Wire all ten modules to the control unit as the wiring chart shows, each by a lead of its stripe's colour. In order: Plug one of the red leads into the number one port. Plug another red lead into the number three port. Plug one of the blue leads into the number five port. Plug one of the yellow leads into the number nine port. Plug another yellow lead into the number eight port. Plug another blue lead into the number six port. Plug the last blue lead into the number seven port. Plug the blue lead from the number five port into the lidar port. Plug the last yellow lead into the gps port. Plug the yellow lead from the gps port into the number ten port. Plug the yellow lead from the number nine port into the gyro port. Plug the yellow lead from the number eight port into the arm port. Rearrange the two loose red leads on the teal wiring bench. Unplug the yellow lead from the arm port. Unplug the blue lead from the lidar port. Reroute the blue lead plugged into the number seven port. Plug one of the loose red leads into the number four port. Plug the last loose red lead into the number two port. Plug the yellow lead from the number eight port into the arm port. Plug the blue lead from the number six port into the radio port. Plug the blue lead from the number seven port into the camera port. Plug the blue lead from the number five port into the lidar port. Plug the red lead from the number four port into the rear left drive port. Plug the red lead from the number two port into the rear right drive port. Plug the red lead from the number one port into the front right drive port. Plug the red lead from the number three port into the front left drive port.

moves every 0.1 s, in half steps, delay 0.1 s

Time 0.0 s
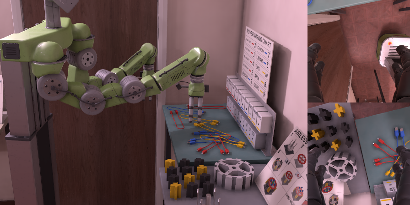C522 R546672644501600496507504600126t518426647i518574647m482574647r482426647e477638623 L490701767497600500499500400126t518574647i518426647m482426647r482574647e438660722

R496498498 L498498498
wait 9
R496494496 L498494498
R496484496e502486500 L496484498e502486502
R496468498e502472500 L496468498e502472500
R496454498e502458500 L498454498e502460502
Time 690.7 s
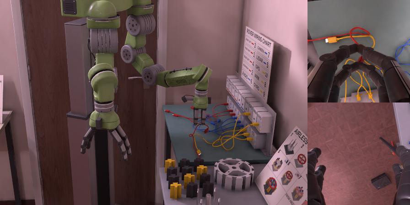C522 R459658532496600500597504475126t518426647i518574647m482574647r482426647e452623605 L555704685500600509488491599000t518502647i518493648m482497647r482505646e499653726

L464502505506464508500
L466502503506464508500
L470504507504464506500
L474506512504462502500
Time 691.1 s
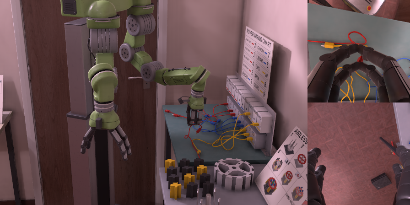C522 R459659532496600500597504475126t518426647i518574647m482574647r482426647e452623605 L546704686493599513462486592000t518502647i518493648m482497647r482505646e497649728

L482504520506464498500
L489506528510464496500
L495508532510464494500
L497508532512466494500
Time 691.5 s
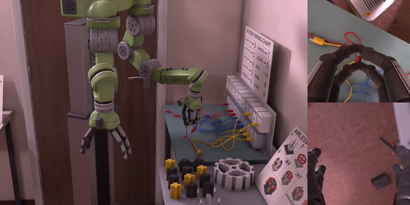C522 R459658532496600500597504475126t518426647i518574647m482574647r482426647e452623605 L543705691491598516442482579000t518502647i518493648m482497646r482505646e495648730

L499506532512466494500
L499508534514466494500
L499508534514466494500
L499508534514466494500
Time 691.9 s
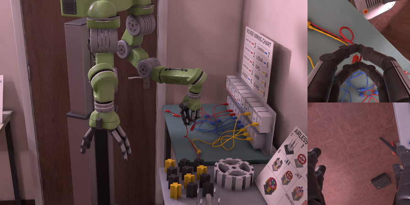C522 R459659532496600500597504475126t518426647i518574647m482574647r482426647e452623605 L541707698491597523421479557000t518502647i518493648m482497646r482505646e493646732

L499510534514466496500
L499510534514466498500m500540468
L505516534514466496500
L511524536516468494500
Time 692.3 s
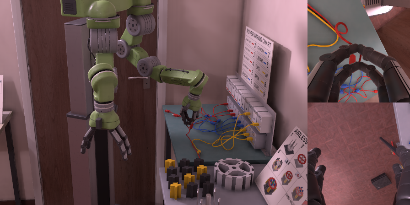C522 R459658532496600500597504475126t518426647i518574647m482574647r482426647e452623605 L540709704487595530410476536000t518502647i518493648m482497646r482505646e494645732

L517538536518472492500
L523548530518478490500
L518550512510486490500
L510546492502492490500
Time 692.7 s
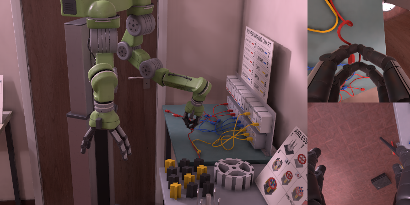C522 R459658532496600500597504475126t518426647i518574647m482574647r482426647e452623605 L544718709486591539403479514000t518502647i518493648m482497646r482505646e497648730

L502536478498496490500
L495524472494500492500
L494516474492500494500
L496512480492500494500
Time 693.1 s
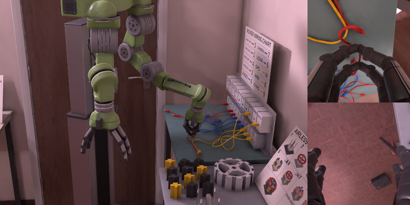C522 R459659532496600500597504475126t518426647i518574647m482574647r482426647e452623605 L544725704490593536402485513000t518502647i518493648m482497646r482504646e497651729

L496512486494500496500
L496510488496502498500
L498506490496500498500
L498504494496500498500
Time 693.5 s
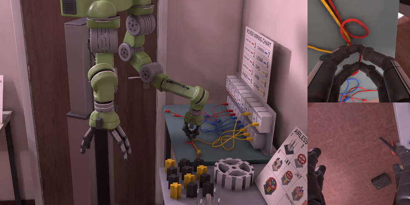C522 R459658532496600500597504475126t518426647i518574647m482574647r482426647e452623605 L544727700492594533402487514000t518502647i518493648m482497646r482504646e497652729

L498502496
hold
hold
L500500502
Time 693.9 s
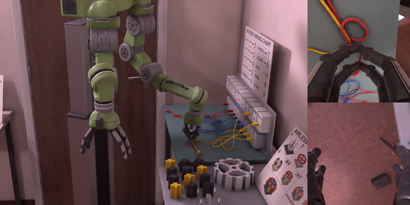C522 R459659532496600500597504475126t518426647i518574647m482574647r482426647e452623605 L543727699493594532402488514000t518502647i518493648m482497646r482504646e497653729

hold
hold
hold
hold
hold
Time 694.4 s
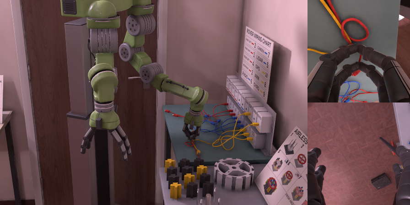C522 R459659532496600500597504475126t518426647i518574647m482574647r482426647e452623605 L544728699493594532402488514000t518502647i518493648m482497646r482504646e497653729

hold
hold
hold
L498500502
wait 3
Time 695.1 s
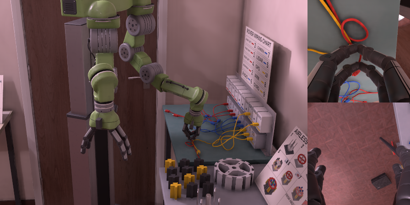C522 R459659532496600500597504475126t518426647i518574647m482574647r482426647e452623605 L543728699493594532402488514000t518502647i518493648m482497646r482504646e497653729

hold
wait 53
L500500502496500498500
L500500502494498498500
L498502500488498496500
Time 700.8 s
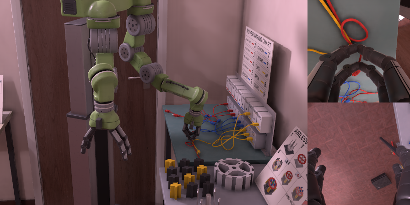C522 R459659532496600500597504475126t518426647i518574647m482574647r482426647e452623605 L544728699493595531402489514000t518502647i518493648m482497646r482504646e496653730

L498504498482496494500
L498508500476494494500
L500508500472494493500
L500508500474494492500
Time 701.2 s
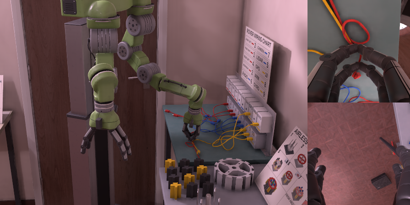C522 R459659532496600500597504475126t518426647i518574647m482574647r482426647e452623605 L544730698496598517401494512000t518502647i518493648m482497646r482504646e491655735

L500506498480494492500
L500504498486496494500
L500502500492498496500
L498500502496500498500
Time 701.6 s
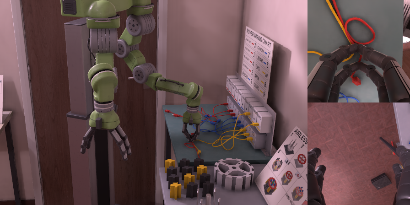C522 R459658532496600500597504475126t518426647i518574647m482574647r482426647e452623605 L544732696500600504400500509000t518502647i518493648m482497646r482504646e487656739

L498500502
hold
hold
hold
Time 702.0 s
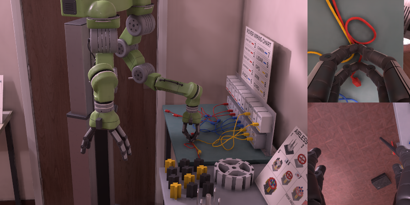C522 R459658532496600500597504475126t518426647i518574647m482574647r482426647e452623605 L544732696501600503400500509000t518502647i518493648m482497646r482504646e486656739

hold
L508498504500510500500
L518498506500522500500
L522496506498528500500
L520496506500528500500
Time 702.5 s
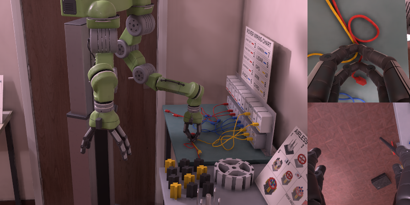C522 R459659532496600500597504475126t518426647i518574647m482574647r482426647e452623605 L547732696501600503402500519000t518502647i518493648m482497646r482504646e487656738

L512496504500518500500
hold
hold
hold
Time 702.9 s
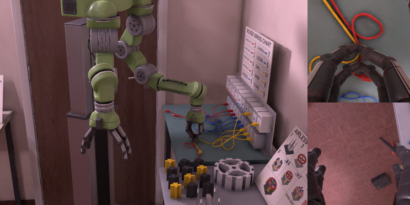C522 R459659532496600500597504475126t518426647i518574647m482574647r482426647e452623605 L549731697501600502404500529000t518502647i518493648m482497646r482504646e489657737

hold
Li500545464
Lt500476483i500538473m500532476r500468477
Lt500495494i500515489m500510492r500489492
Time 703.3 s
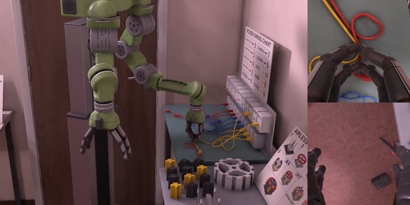C522 R459659532496600500597504475126t518426647i518574647m482574647r482426647e452623605 L549731697501600502404500529000t518502647i518493648m482497646r482504646e489657737

Lt500513499i500493497m500489499r500510499
Lt500515500i500488499m500484500r500515501
Lm500484502
Lm500491502r500509502
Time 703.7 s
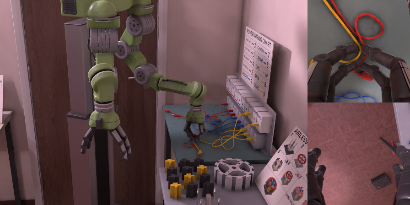C522 R459658532496600500597504475126t518426647i518574647m482574647r482426647e452623605 L549731697501600502404500529015t518517646i518485646m482484646r482516646e489657737

Lr500503500
Li500498500
hold
hold
L498496502
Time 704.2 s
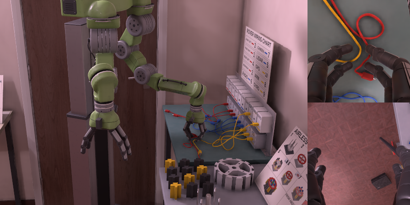C522 R459659532496600500597504475126t518426647i518574647m482574647r482426647e452623605 L549731697501600502404500529021t518518647i518481646m482481647r482519646e489657737

L498490502
L500480502
L500472504500498500500
L502472510500486500500
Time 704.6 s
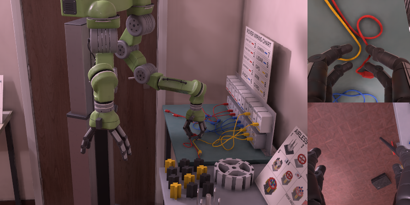C522 R459659532496600500597504475126t518426647i518574647m482574647r482426647e452623605 L549727697501600502404500529021t518518647i518481646m482481647r482519646e489655738

L506480516500474500500
L506490520500466500500
L508498522500462500500
L508504522500462500500
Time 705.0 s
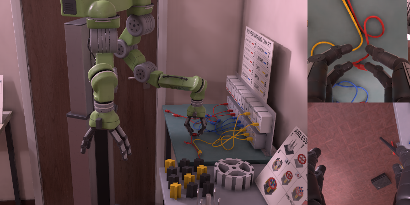C522 R459659532496600500597504475126t518426647i518574647m482574647r482426647e452623605 L550725700500600502400500506021t518518647i518481646m482481647r482519646e489654738

L508504522502462500500
L506502522502462500500
L506502522500464500500
L506504520500470500500
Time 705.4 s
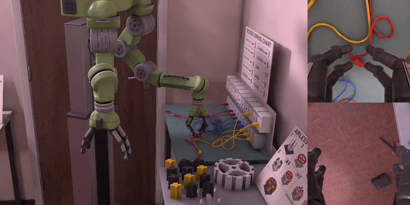C522 R459659532496600500597504475126t518426647i518574647m482574647r482426647e452623605 L551726703499600503402500479021t518518647i518481646m482481647r482519646e489653739

L506504516500474498500
L504502512500482498500
L500500508500488500500
hold
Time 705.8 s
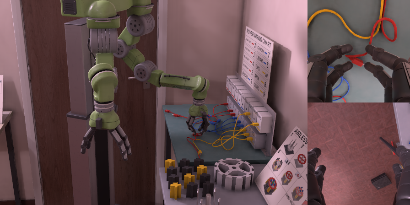C522 R459658532496600500597504475126t518426647i518574647m482574647r482426647e452623605 L552726704499600503406500465021t518518647i518481646m482481647r482519646e489653739

hold
L500500504500498500500
L500500504500494500500
L500498506500486500500
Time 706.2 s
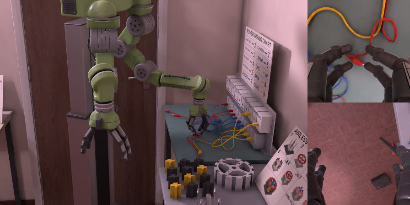C522 R459659532496600500597504475126t518426647i518574647m482574647r482426647e452623605 L552726704499600503407500463021t518518647i518481646m482481647r482519646e489653739

L502498506500480500500
L502500508500474500500
L502500508500468500500
L502498510500464500500
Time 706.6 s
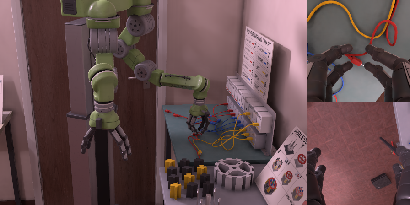C522 R459659532496600500597504475126t518426647i518574647m482574647r482426647e452623605 L553726705498600503416500446021t518518647i518481646m482481647r482519646e489652739

L504498510500462500500
L504498510500462500500
L504498510500464498500
L502498510500464498500
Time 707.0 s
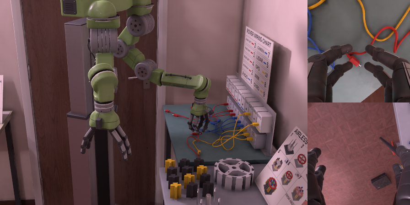C522 R459659532496600500597504475126t518426647i518574647m482574647r482426647e452623605 L554726705498600502434500425021t518518647i518481646m482481647r482519646e489651739

L502500510500462500500
L504500510500462500500
L504498510500464500500
L502498510500464500500
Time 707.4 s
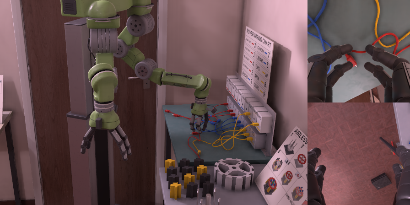C522 R459658532496600500597504475126t518426647i518574647m482574647r482426647e452623605 L556726705497600502455500411021t518519647i518481646m482481647r482519646e490650739

L502500510500462500500
L504506510500466500500
L504512510500470500500
L500522506500482500500
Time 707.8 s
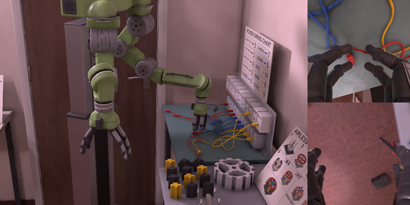C522 R459659532496600500597504475126t518426647i518574647m482574647r482426647e452623605 L557727706497600501479500402021t518519647i518481646m482481647r482519646e490649739

L500528502
L502526502
L502520502
L500518502
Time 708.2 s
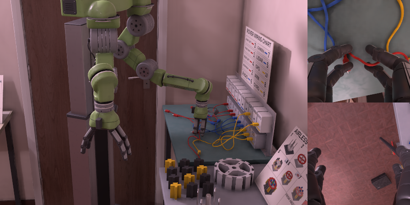C522 R459659532496600500597504475126t518426647i518574647m482574647r482426647e452623605 L558733706496600501484501401021t518519647i518481646m482482647r482519646e491651738

L502512500
L502508502
hold
Lm500497500
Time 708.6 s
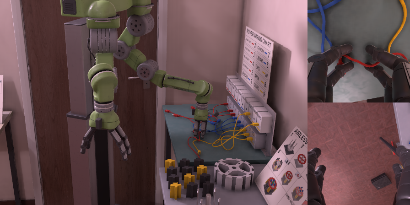C522 R459659532496600500597504475126t518426647i518574647m482574647r482426647e452623605 L558734706497600501484501401021t518519647i518481646m482484646r482519646e492652738

L498504504m500496501
Lm500495501
hold
Lm500494502
Lm500494502
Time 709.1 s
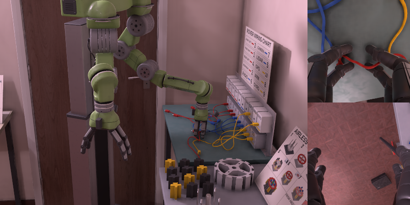C522 R459659532496600500597504475126t518426647i518574647m482574647r482426647e452623605 L559734706497600501484501401021t518519647i518481646m482484646r482519646e492652738

L498498504m500493502
L498492504
L500480502m500497501
L500470504m500502500
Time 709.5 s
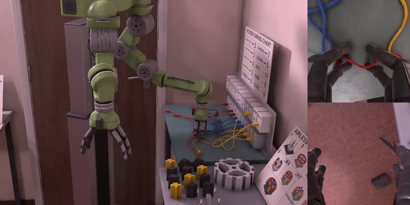C522 R460658532496600500597504475126t518426647i518574647m482574647r482426647e452623605 L558733706497600501484501401021t518519647i518481646m482478647r482519646e492651738

L500464508m500503499
L502464516m500503499
L504472522m500502499
L506480522
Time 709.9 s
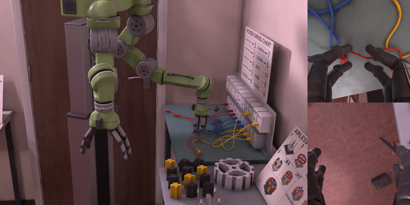C522 R459659532496600500597504475126t518426647i518574647m482574647r482426647e452623605 L559726708497600501484500401021t518519647i518481646m482480647r482519646e491649739

L504490518
L502494512
hold
hold
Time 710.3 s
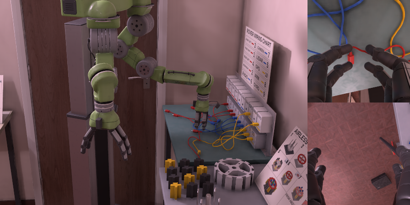C522 R460658532496600500597504475126t518426647i518574647m482574647r482426647e452623605 L560724711497600501484500401021t518519647i518481646m482481646r482519646e491648739

L498502504
L498506508
L500510512
L500514514
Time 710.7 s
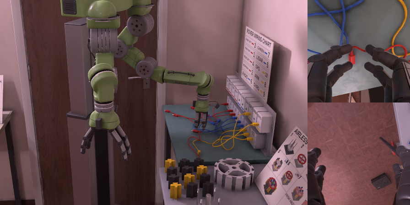C522 R459659532496600500597504475126t518426647i518574647m482574647r482426647e452623605 L560725712497600501484500401021t518519647i518481646m482481646r482519646e491649739

L500520518
L500524520
L500524514
L500520508
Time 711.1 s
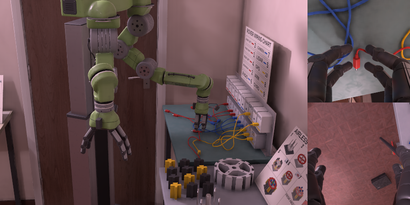C522 R459658532496600500597504475126t518426647i518574647m482574647r482426647e452623605 L560730715496600501484500401021t518519647i518481646m482481646r482519646e491650740

L500518504
L500516502
L498514502
L498510502
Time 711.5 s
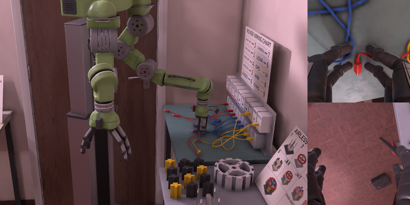C522 R459659532496600500597504475126t518426647i518574647m482574647r482426647e452623605 L560733715496600501484501401021t518519647i518481646m482481646r482519646e491651740

L498506502
L498504502
hold
hold
L498502504t500495500i500504500m500505500r500496500
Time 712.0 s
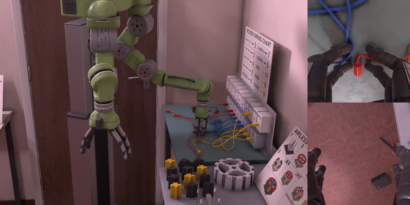C522 R459658532496600500597504475126t518426647i518574647m482574647r482426647e452623605 L560734715497600501484501401021t518518647i518481646m482481646r482519646e491652740

hold
Lt500495500i500504500r500496500
L500502504t500499500i500502500m500501500r500499500
Lt500489495i500516493m500518493r500483493
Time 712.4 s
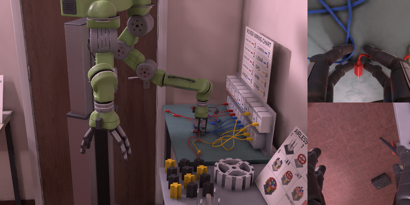C522 R459659532496600500597504475126t518426647i518574647m482574647r482426647e452623605 L560734715497600501484500401013t518514647i518484646m482484647r482517647e491652740

Lt500478489i500531484m500532483r500468483
Lt500474485i500536477m500540475r500461476
Lt500482490i500525485m500535479r500467481
L498500502t500487493i500518490m500528485r500474487
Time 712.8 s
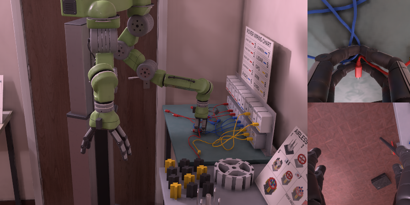C522 R460659532496600500597504475126t518426647i518574647m482574647r482426647e452623605 L560735716497600501484501401000t518505643i518496642m482488645r482511644e491652740

Lt500494497i500509496m500519491r500483493
Lt500495498i500507497m500517493r500485494
L498496502t500496499i500507498m500516494r500486495
L498492502i500506498m500515494r500487495
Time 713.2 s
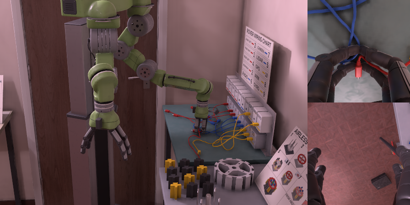C522 R459659532496600500597504475126t518426647i518574647m482574647r482426647e452623605 L560735716497600501484501401000t518506644i518495643m482488646r482512645e491652740

L500488502t500497499i500505499m500514495r500488496
L500486502t500506502i500492503m500500501r500501501
L500484502r500501502
L498486502m500501500
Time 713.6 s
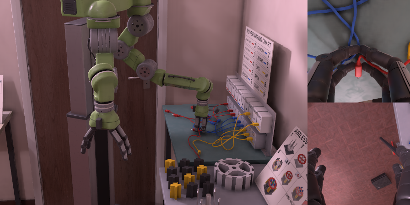C522 R459658532496600500597504475126t518426647i518574647m482574647r482426647e452623605 L560733716497600501484501401000t518507645i518494644m482487647r482512646e491651740

hold
L500496502i500499501m500502499r500498500
hold
Lm500503498r500497499
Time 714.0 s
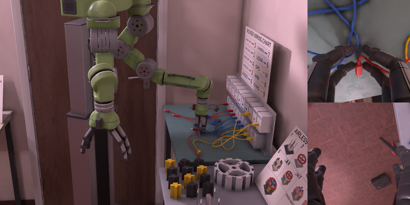C522 R459659532496600500597504475126t518426647i518574647m482574647r482426647e452623605 L560731715497600501484500401008t518512646i518488646m482487647r482514648e491651740

hold
Lt500497501i500504500m500502500r500496499
Lt500496501i500505500m500501500r500497499
Lt500495500i500506500m500501500
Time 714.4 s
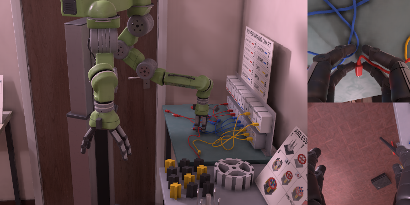C522 R459659532496600500597504475126t518426647i518574647m482574647r482426647e452623605 L560731715497600501484500401005t518510647i518489647m482486647r482514648e491651740

Lt500494500i500506500m500501499
L498498504500502500500t500495497i500507496m500509496r500490496
L498496504t500486492i500520488m500524489r500476488
L500490502502502502500t500477485i500533477m500537478r500463477
